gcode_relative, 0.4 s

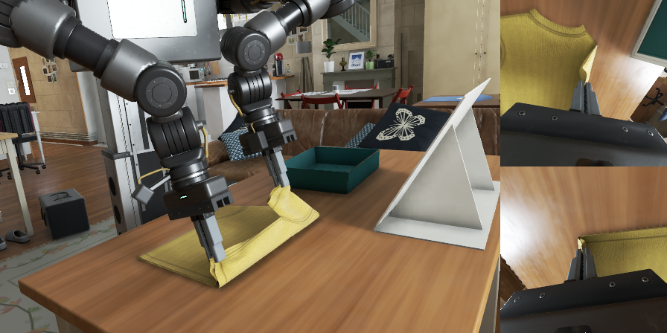R 544 -124 49, 29 9 -95, -90 -30 -30, 2. L 456 93 104, 29 9 -95, 91 30 30, 2. Base. Camera 1067 -394 338, -80 54 -24, 57 81 -8

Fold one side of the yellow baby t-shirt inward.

T1 G91 G1 X-13.6 Y-5.0 Z-5.0 A1.3 B-3.9 C-0.1 S0.0
T2 G91 G1 X-37.1 Y-11.8 Z-15.4 A1.5 B-4.1 C-0.1 S0.0
